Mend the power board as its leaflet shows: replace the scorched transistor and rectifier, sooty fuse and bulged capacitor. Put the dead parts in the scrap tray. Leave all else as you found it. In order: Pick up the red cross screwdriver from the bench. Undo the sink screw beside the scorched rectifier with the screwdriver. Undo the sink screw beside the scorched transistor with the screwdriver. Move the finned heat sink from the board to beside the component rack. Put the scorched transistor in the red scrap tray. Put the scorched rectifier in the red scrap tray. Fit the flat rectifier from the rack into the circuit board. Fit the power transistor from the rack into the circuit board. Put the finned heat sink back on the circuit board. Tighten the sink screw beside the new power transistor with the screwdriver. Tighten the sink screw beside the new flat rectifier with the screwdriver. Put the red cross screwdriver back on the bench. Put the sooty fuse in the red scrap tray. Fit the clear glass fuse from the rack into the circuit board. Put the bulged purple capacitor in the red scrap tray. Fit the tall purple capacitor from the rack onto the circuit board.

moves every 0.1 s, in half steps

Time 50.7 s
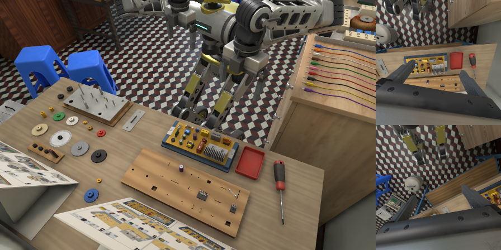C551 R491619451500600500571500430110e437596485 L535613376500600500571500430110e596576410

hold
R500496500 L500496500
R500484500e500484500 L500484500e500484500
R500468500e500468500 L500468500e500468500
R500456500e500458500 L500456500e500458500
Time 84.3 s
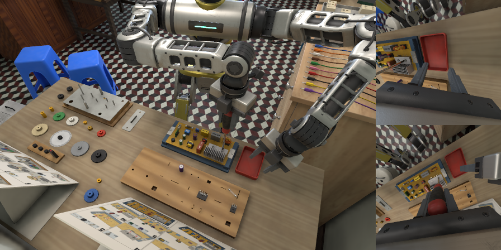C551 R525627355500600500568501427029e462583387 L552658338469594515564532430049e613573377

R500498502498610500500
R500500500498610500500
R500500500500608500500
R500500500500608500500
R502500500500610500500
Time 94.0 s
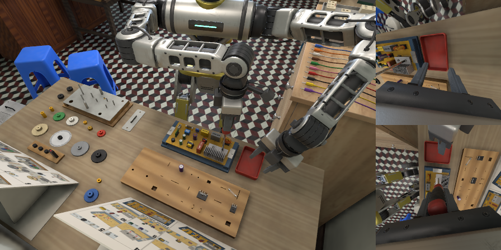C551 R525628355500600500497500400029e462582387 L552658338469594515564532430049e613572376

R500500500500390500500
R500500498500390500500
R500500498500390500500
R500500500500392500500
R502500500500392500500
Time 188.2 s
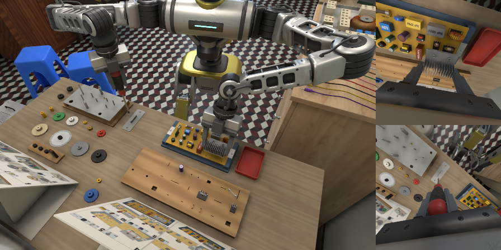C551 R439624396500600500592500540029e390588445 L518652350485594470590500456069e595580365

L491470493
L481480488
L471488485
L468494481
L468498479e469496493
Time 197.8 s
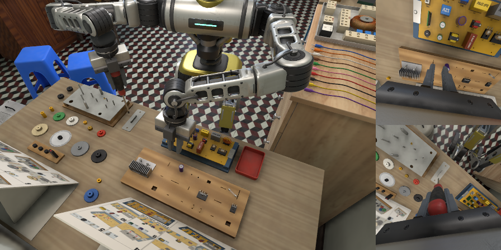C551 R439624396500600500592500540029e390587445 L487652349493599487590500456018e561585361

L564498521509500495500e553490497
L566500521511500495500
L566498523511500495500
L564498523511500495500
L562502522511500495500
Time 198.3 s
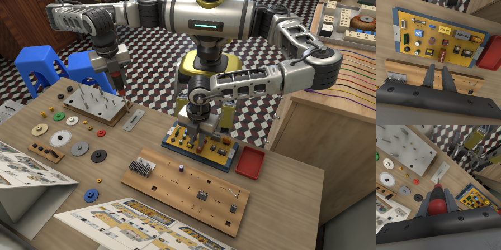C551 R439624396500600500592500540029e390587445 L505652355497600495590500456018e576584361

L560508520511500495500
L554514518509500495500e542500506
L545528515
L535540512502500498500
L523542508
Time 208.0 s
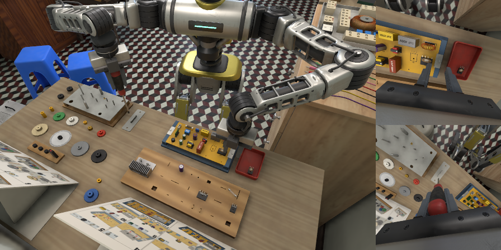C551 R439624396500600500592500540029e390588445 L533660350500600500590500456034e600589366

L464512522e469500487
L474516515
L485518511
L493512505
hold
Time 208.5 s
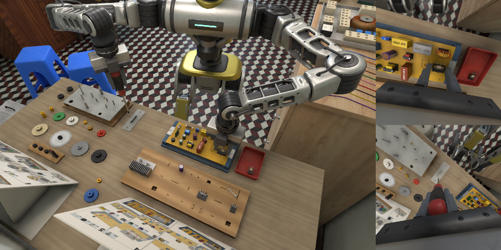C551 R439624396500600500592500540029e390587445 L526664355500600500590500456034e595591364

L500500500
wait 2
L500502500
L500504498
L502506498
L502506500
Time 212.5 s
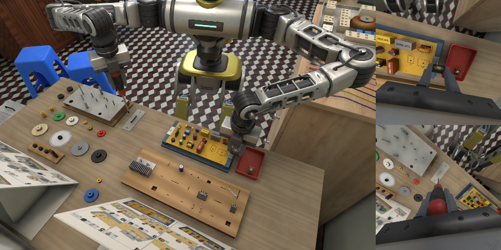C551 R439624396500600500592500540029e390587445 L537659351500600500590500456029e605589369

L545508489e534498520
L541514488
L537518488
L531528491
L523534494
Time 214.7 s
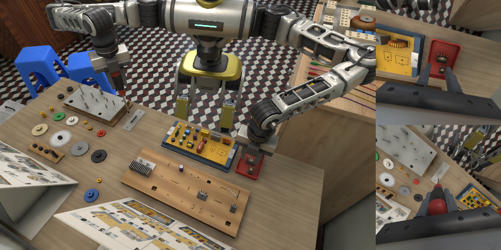C551 R439624396500600500592500540029e390587445 L546662344500600500590500456035e610590371

L452496463
L451498465
L449496465
L449496465
L448498462
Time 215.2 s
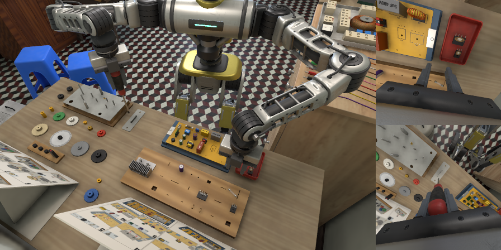C551 R439624396500600500592500540029e390588445 L532661334500600500590500456035e596590364

L446500462e440498482
L447498464
L449496465
L450498463
L450500461
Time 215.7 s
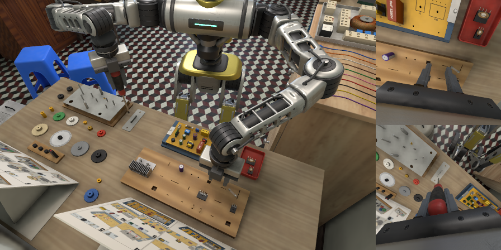C551 R439624396500600500592500540029e390587445 L518660325500600501590500456035e578591360

L451508465
L455516469
L466520476
L478520484
L489512491
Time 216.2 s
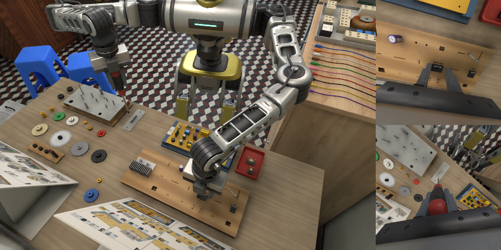C551 R439624396500600500592500540029e390587445 L507664317500600501590500456035e563596360

hold
hold
hold
L500504498
L500506498
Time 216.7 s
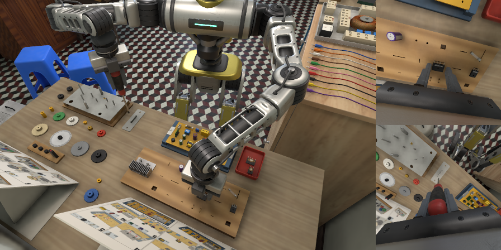C551 R439624396500600500592500540029e390587445 L507665317500600500590500456035e562596361

L500508498
L500506498500500502500
L500506498
L500506500
hold
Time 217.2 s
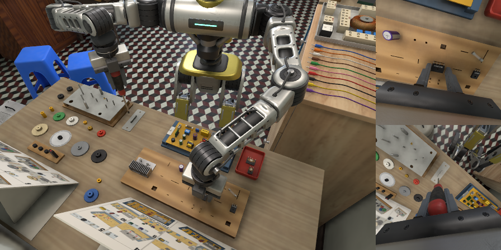C551 R439624396500600500592500540029e390587445 L507667316499600500590501456035e562597361

hold
L500500500
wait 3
L500500502500500498500
hold
L500500500
hold
hold
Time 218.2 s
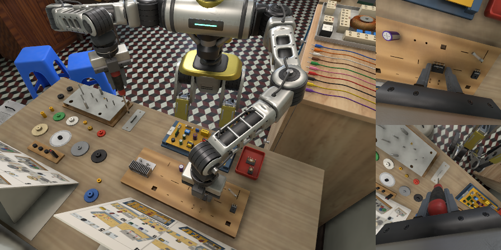C551 R439624396500600500592500540029e390587445 L507667316500600500590500456035e562598361

L500500500500500500465
hold
hold
L500500500
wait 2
L500498500
L500496500
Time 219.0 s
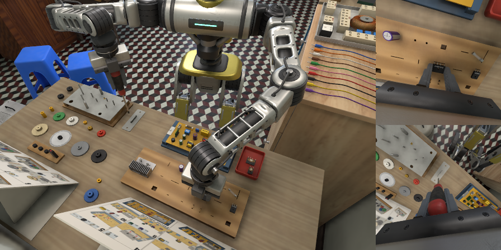C551 R439624396500600500592500540029e390587445 L507667316500600500590500456029e562598361

L500494500
L500494502
L500492502
L500492500
L500492500
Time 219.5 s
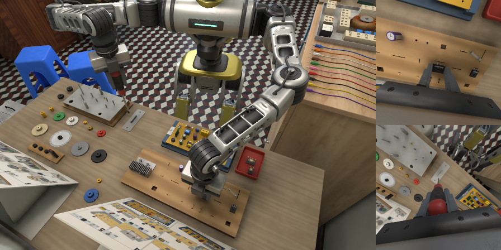C551 R439624396500600500592500540029e390587445 L507665317500600500590500456029e562597361

L500492500
hold
hold
hold
L503494508
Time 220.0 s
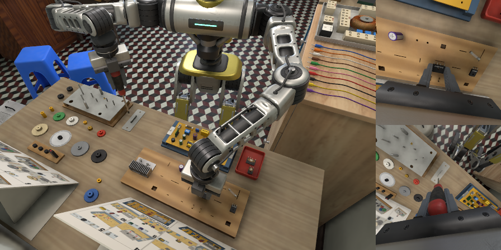C551 R439624396500600500592500540029e390587445 L507664317500600500590500456029e562596361

L508488519
L517484534
L522486544
L525490551
L525494551e550484503
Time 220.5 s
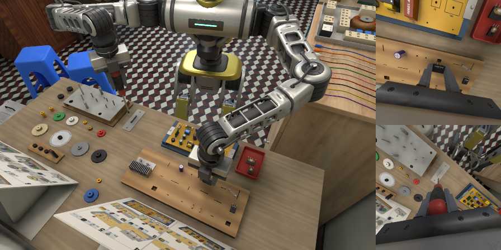C551 R439624396500600500592500540029e390587445 L512661327500600499590500456029e574593360

L525496551
L525498551
L525500553
L525496553
L525498553
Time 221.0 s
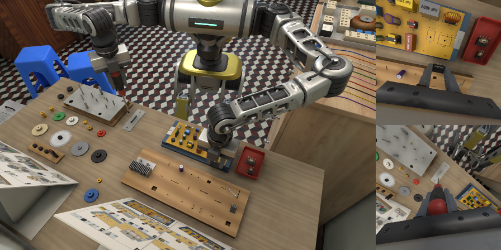C551 R439624396500600500592500540029e390587445 L519660342500600500590500456029e586591362

L525500551e535492510
L525502551
L523502549
L518508540
L513510527
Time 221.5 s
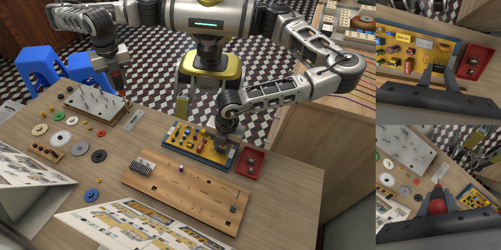C551 R439624396500600500592500540029e390587445 L525661354500600500590500456029e594590364

L507508513
L502502504
hold
hold
L500502498
L502504498
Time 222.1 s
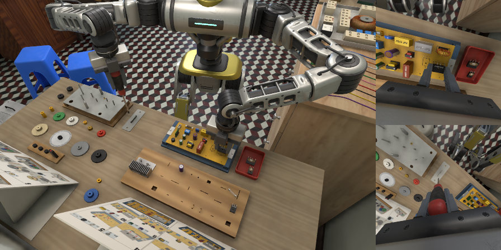C551 R439624396500600500592500540029e390587445 L525662355500600500590500456029e595591364

L502504500
L500504500
hold
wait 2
L502502500
L502504500
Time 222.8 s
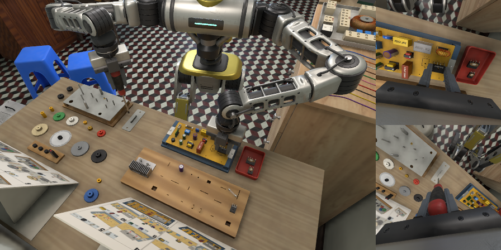C551 R439624396500600500592500540029e390587445 L526662355500600500590500456029e595591364

L500506500
hold
L500502500
hold
hold
L500502500
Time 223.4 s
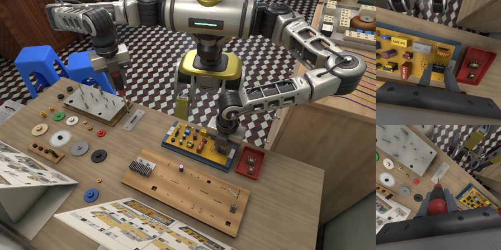C551 R439624396500600500592500540029e390587445 L526663355500600500590500456029e595591364

hold
L500502500
L500502500
L500502500
L500502500
hold
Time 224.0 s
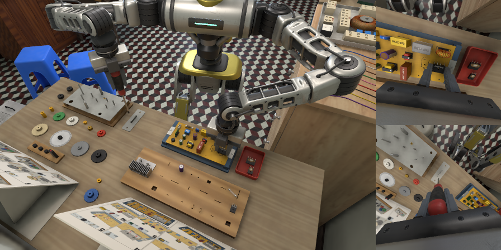C551 R439624396500600500592500540029e390587445 L526664355500600500590500456029e595592364

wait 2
L500502500
hold
L500502500
L500502500
L500504500
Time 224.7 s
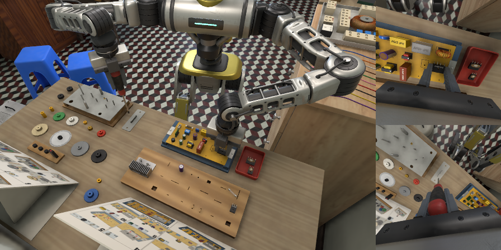C551 R439624396500600500592500540029e390587445 L526665355500600500590500456029e595592364

L500504500
L500504500
hold
hold
L500502500
L500500500
L500498500
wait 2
L500498500
hold
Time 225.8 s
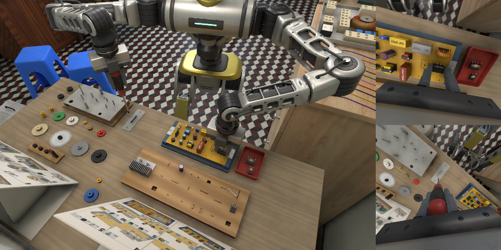C551 R439624396500600500592500540029e390587445 L526664355500600500590500456029e595592364

hold
L500502500
L500504500
L500506500
hold
L500506500
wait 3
L500504500
L500502500
hold
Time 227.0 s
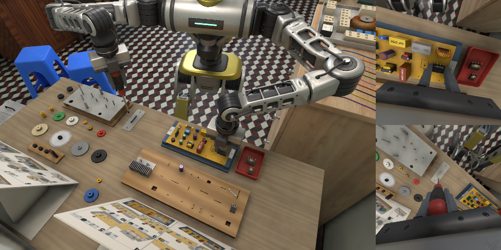C551 R439624396500600500592500540029e390587445 L526665354500600500590500456029e595592364

hold
L500500500500500500514
L500500500500500500505
hold
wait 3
L500498500
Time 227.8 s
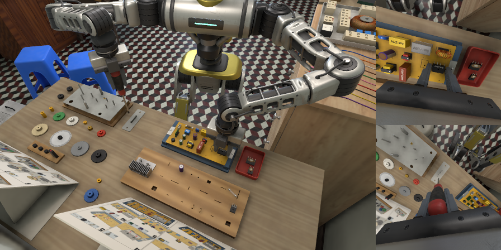C551 R439624396500600500592500540029e390587445 L526665354500600500590500456034e595592364

L500494502
L500488500e500488500
Re500504498 L500486500
L500488500
L500494500
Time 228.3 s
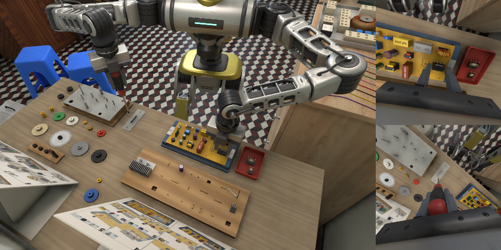C551 R439624396500600500592500540029e390588445 L526662355500600500590500456034e595591364

L500496500
hold
hold
hold
Re500510496 L499496486500500500487e502506500
L501492470
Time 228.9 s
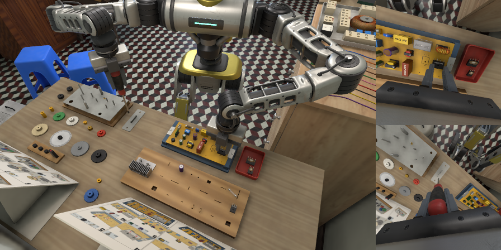C551 R439624396500600500592500540029e390588444 L525661353500600500590500456021e595591364

L503492454
L506492442
L506498436
L504504436
L504506436
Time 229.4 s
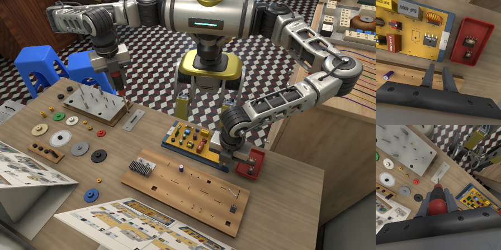C551 R439624396500600500592500540029e390589444 L527661337500600500590500456021e593592363

L506504436
L506504436
L506504436
L504506438
L506506436
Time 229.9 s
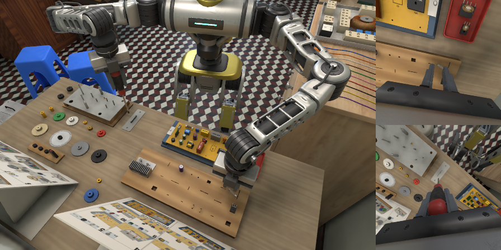C551 R439624396500600500592500540029e390589444 L528662319500600501590500456021e586594362

L506510436
L504512440
L501516452
L501514466
L500510482
